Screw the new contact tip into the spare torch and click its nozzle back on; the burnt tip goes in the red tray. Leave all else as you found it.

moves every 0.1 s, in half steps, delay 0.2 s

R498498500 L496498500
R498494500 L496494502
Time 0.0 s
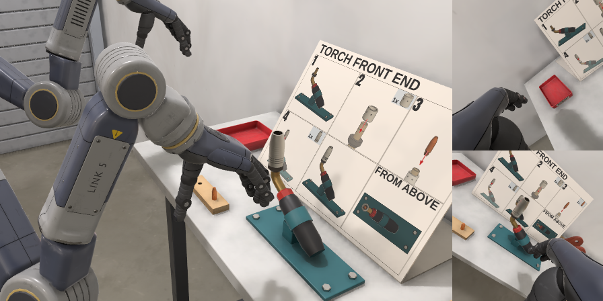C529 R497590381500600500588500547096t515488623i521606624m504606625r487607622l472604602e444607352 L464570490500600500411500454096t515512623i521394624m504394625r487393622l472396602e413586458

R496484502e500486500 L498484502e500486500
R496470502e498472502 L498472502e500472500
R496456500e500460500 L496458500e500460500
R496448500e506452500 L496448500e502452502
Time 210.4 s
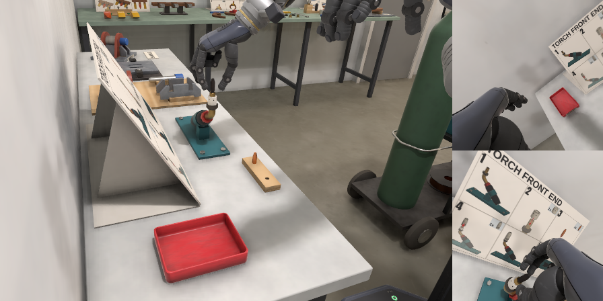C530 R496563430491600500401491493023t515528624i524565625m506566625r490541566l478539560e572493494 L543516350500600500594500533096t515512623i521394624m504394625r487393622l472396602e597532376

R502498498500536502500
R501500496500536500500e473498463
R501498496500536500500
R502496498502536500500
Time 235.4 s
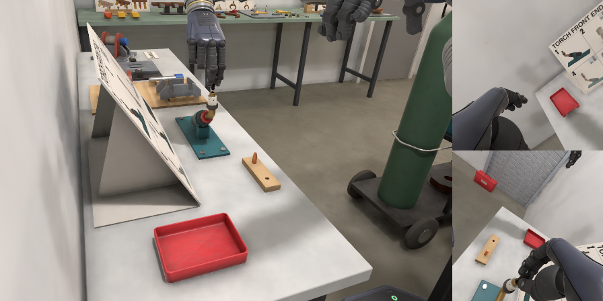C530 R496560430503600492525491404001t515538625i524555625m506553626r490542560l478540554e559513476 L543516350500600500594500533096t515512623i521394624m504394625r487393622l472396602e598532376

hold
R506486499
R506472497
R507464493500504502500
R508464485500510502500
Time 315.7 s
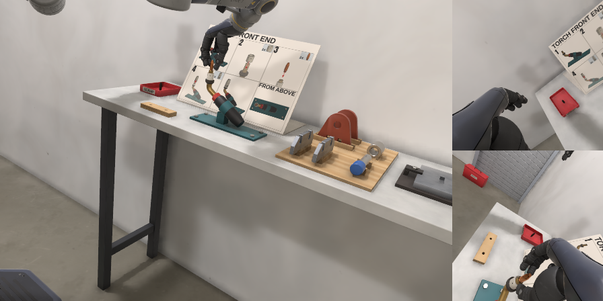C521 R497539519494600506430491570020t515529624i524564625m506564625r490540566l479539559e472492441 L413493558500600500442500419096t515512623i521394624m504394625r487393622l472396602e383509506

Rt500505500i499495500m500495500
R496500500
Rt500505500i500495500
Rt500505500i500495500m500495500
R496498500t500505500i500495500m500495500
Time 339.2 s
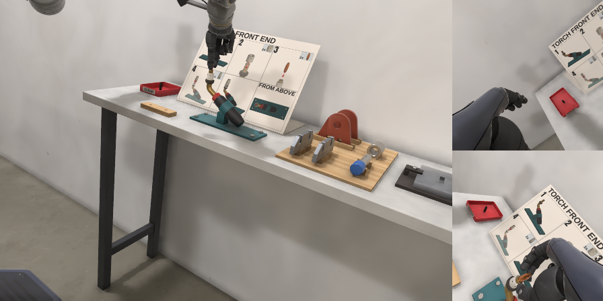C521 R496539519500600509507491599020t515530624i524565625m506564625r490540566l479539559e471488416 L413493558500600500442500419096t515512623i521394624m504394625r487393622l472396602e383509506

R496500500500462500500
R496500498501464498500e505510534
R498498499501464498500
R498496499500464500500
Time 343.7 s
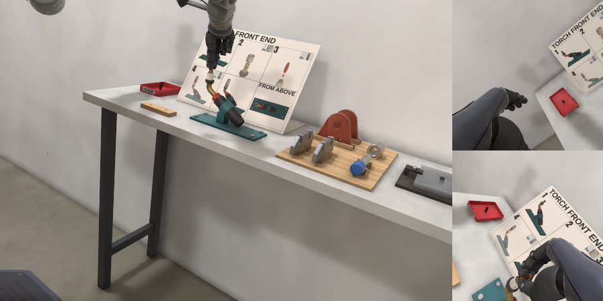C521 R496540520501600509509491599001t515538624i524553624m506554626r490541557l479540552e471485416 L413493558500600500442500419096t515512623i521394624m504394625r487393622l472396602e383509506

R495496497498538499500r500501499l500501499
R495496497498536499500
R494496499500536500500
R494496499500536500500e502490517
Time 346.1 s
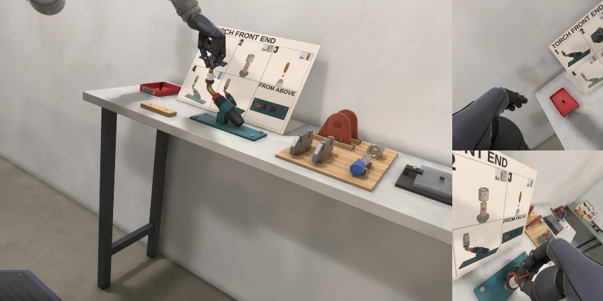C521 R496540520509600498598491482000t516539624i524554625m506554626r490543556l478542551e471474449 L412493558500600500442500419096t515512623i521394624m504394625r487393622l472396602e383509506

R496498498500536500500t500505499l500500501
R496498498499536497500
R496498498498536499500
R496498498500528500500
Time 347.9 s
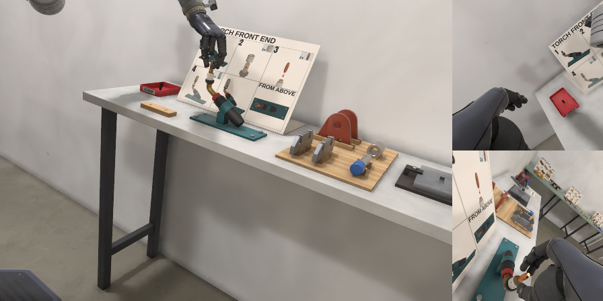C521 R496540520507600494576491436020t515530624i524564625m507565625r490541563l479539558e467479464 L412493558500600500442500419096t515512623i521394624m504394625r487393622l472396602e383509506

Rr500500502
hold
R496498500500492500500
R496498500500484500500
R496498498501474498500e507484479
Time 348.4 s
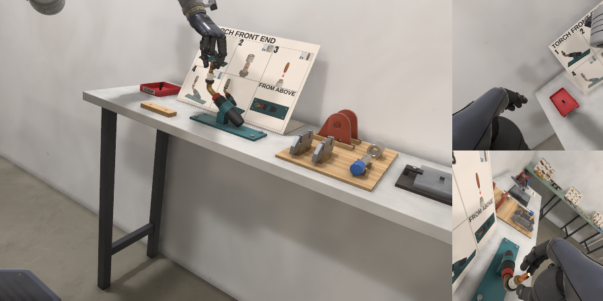C521 R496540520507600494577491437021t515529625i524564625m507564626r490541566l479539560e467479464 L412493558500600500442500419096t515512623i521394624m504394625r487393622l472396602e383509506

R496498498501466498500
R496496498500464500500
R496496498500464500500
R496498498500464500500
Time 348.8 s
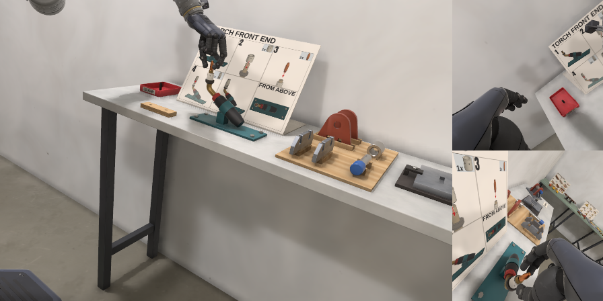C521 R496540521508600496589491454021t515529625i524564625m507564626r490541566l479539560e468476459 L412493558500600500442500419096t515512623i521394624m504394625r487393622l472396602e383509506

R496498500500464500500
R496496498500464500500
R496496498500464500500e505486464
R496498498500464500500
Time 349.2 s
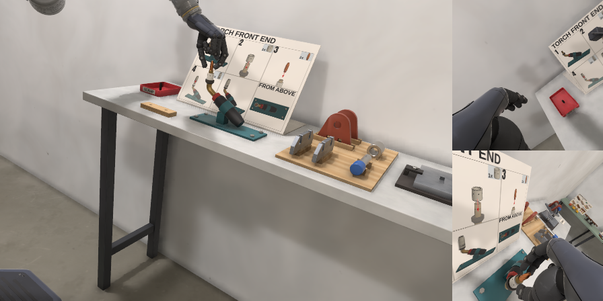C521 R496540521509600498598491481021t515529625i524564625m507564626r490541566l479539560e471474451 L413493558500600500442500419096t515512623i521394624m504394625r487393622l472396602e383509506

R496498498500464500500
R496498498500464500500
R496498498500464500500
R496498498500464500500e502496462
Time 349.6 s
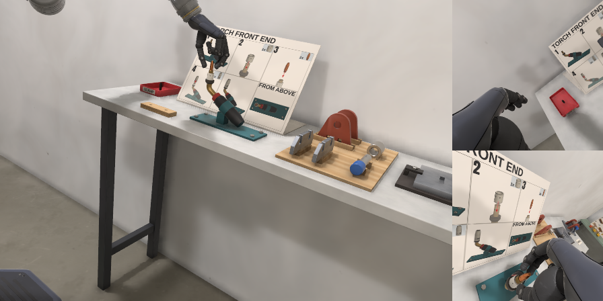C521 R495539520509600500599491508021t515529625i524564625m507564626r490541566l479539560e472472443 L412493558500600500442500419096t515512623i521394624m504394625r487393622l472396602e383509506

R496498498503464499500
R496498498503464499500
R496498498500464500500
R498498499500466500500e497496467
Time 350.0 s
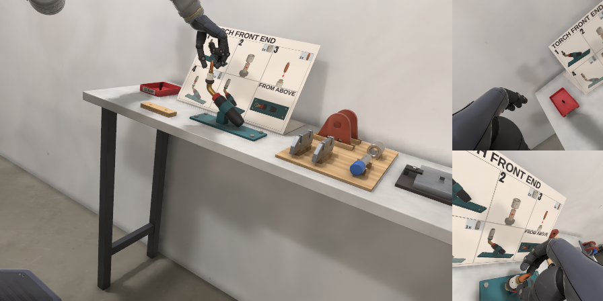C521 R495540520509600503593491535021t515529625i524564625m507564626r490541566l479539560e472471434 L412493558500600500442500419096t515512623i521394624m504394625r487393622l472396602e383509506

R498498499500464500500
R496498498500464500500
R496498498500464500500
R496500498500464500500
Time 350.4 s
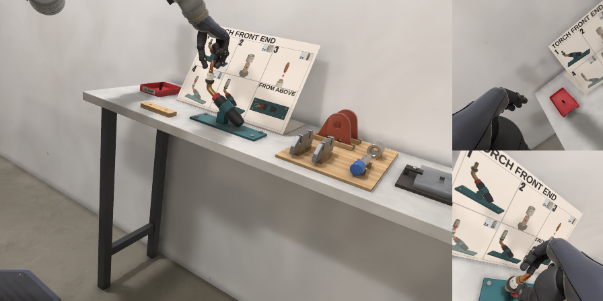C521 R496539520508600505580491559021t515529625i524564625m507564626r490541566l479539560e472471426 L413493558500600500442500419096t515512623i521394624m504394625r487393622l472396602e383509506

R499500497500464500500e497502480
R499498497502464501500
R499498497500464500500
R498498499500464500500
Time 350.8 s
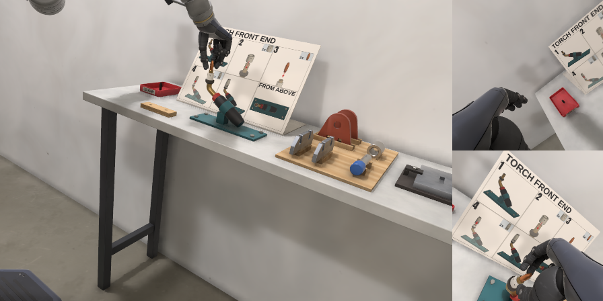C521 R495540520506600507561491579021t515529625i524564625m507564626r490541566l479539560e471472420 L413493558500600500442500419096t515512623i521394624m504394625r487393622l472396602e383509506

R498498499500464500500
R496498498500464500500
R496498498500464500500e502534496
R498498499500464500500
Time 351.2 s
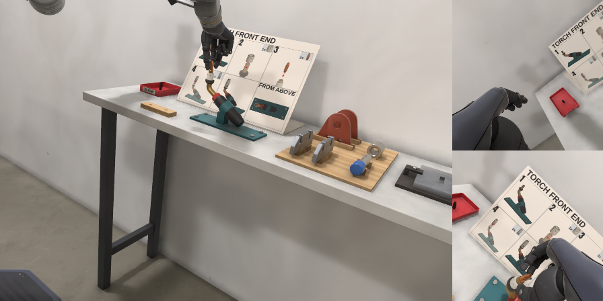C521 R496540520503600508538491592021t515529625i524564625m507564626r490541566l479539560e470476416 L412493558500600500442500419096t515512623i521394624m504394625r487393622l472396602e383509506

R498498499500462500500
R498498499500462500500
R498498499501464498500
R497498501501464498500
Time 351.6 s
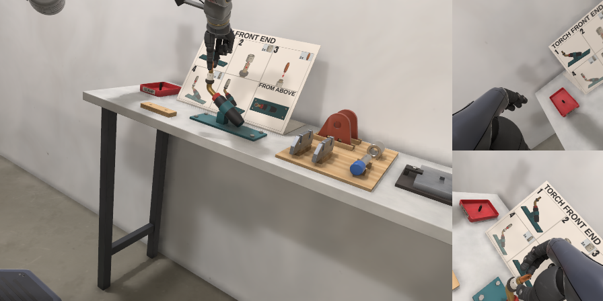C521 R496540520501600509514491599021t515529625i524564625m507564626r490541566l479539560e471484415 L412493558500600500442500419096t515512623i521394624m504394625r487393622l472396602e383509506

R498498499498464499500e504518527
R498498499498462499500
R498496499500462500500
R497498501500464500500
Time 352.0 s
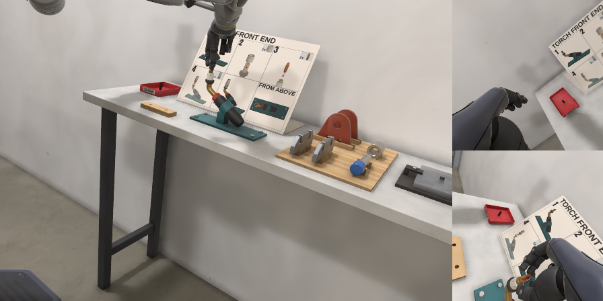C521 R496540520499600508483492598021t515529625i524564625m507564626r490541566l479539560e471491419 L413493558500600500442500419096t515512623i521394624m504394625r487393622l472396602e383509506

R498498499500464500500
R498500499500464500500e504498545
R496500498500464500500
R497498501498464499500
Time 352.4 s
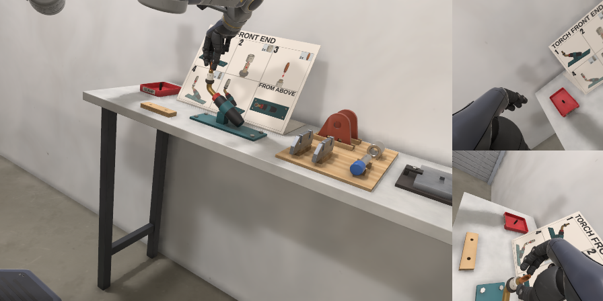C521 R496539520496600508457491590021t515529625i524564625m507564626r490541566l479539560e472494427 L413493558500600500442500419096t515512623i521394624m504394625r487393622l472396602e383509506

R497498501498466499500
R497498501500472500500
R496498498500480500500
R496498498501490498500
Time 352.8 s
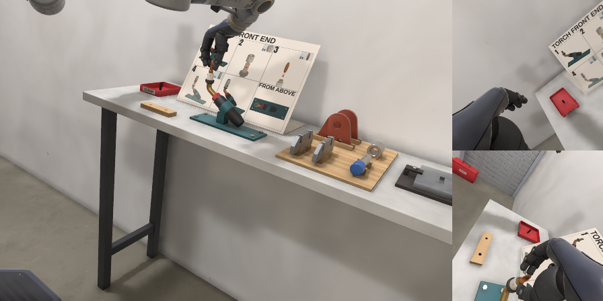C521 R496540520494600506435491575021t515529625i524564625m507564626r490541566l479539560e473493437 L413493558500600500442500419096t515512623i521394624m504394625r487393622l472396602e383509506

hold
R496498498498500499500
hold
R496498500
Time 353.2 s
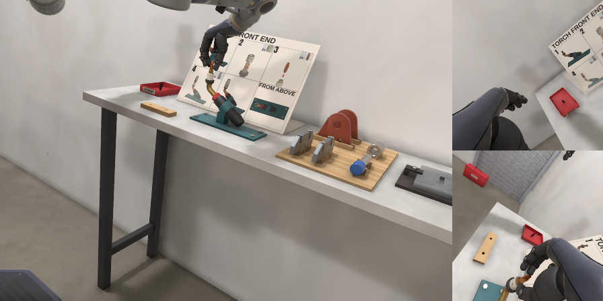C521 R496540520494600507430491570021t515529625i524564625m507564626r490541566l479539560e472492441 L413493558500600500442500419096t515512623i521394624m504394625r487393622l472396602e383509506

Rt500506500i500497501m500495500
Ri500496501m500494500
Rt500506500i500495500m500494500
Rt500506499i500493499m500494499
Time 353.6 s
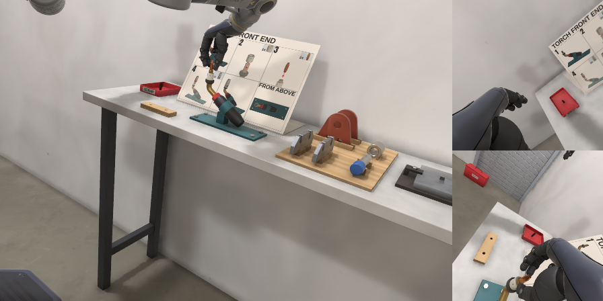C521 R496540520494600506430492571019t515530625i524564625m507564626r490541566l479539560e472492441 L413493558500600500442500419096t515512623i521394624m504394625r487393622l472396602e383509506

Rt500506500i500493500m500494500
R497500501t500503500m500494500
Rt500500499i500494500m500500499
Rt500505498i499498499m499497498
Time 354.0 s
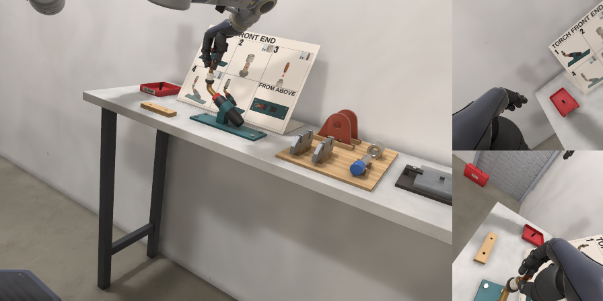C521 R496540520494600506430492571005t515536625i524556626m507556626r490541566l479539560e472492441 L413493558500600500442500419096t515512623i521394624m504394625r487393622l472396602e383509506

Rt501510497i499497498m499496497r500500498l500501498
R496498498500508500500t501511497m499494498r500500497l501500497
R496498500500516500500t500507498i500499499m500496499
R496498500500526500500r500500497l500500497e501502467
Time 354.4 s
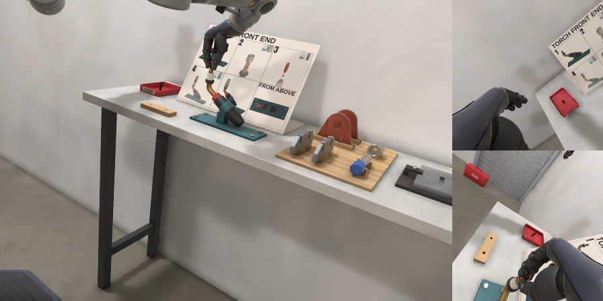C521 R496540520494600506430492571002t515537624i523553625m506555625r490541565l479539559e472492442 L413493558500600500442500419096t515512623i521394624m504394625r487393622l472396602e383509506

R496498500500532500500r500500497
R496498500501536498500l500500498
R496498500503536499500r499501498l500501498
R496498500502536501500e496498460
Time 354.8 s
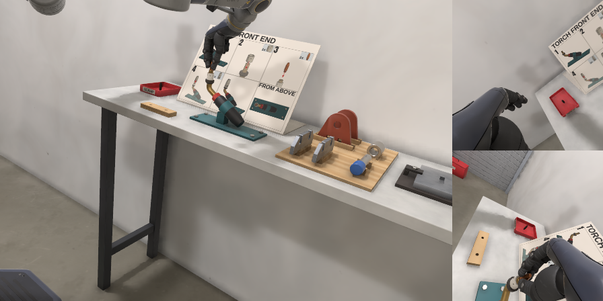C521 R496540520495600506443492582002t515538624i524553625m506555626r490541561l479539556e473493434 L413493558500600500442500419096t515512623i521394624m504394625r487393622l472396602e383509506

R495498502502536501500
R495498502500536500500
R496498500500536500500
R496496500501536498500t500508498m500496498r500501499l500501499e497480471
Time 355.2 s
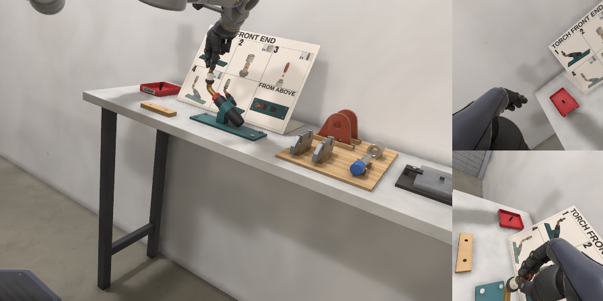C521 R496540520497600508468491594002t515537624i524553625m506555626r490541559l478540554e472493424 L413493558500600500442500419096t515512623i521394624m504394625r487393622l472396602e383509506

R494496499501536498500t499507498
R494498499500536500500
R496498500500536500500
R496496500500538500500t501508498
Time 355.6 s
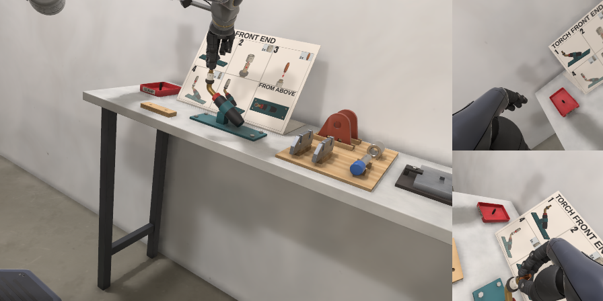C521 R496540520500600509495491600002t515537625i524553625m507555626r490542559l478541553e471489418 L413493558500600500442500419096t515512623i521394624m504394625r487393622l472396602e383509506

R496496500500538500500m499494497r500500499e498452499
R496498500500536500500t501507498m499495497
R493498501500536500500
R494498499500536500500
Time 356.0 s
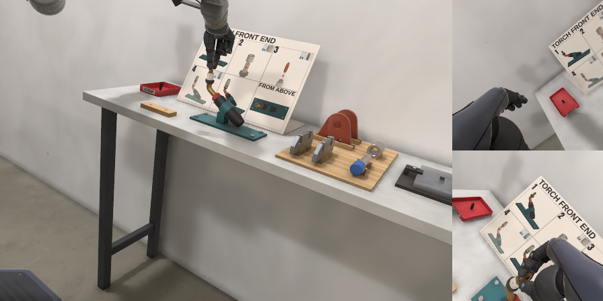C521 R496540520503600508526492596001t514538625i524553625m506556626r490542558l478541553e471480415 L413493558500600500442500419096t515512623i521394624m504394625r487393622l472396602e383509506

R496498500500536500500
R496498500500536500500t501507498m500494497
R494496499500538500500l501500499e505502516
R494498499500538500500
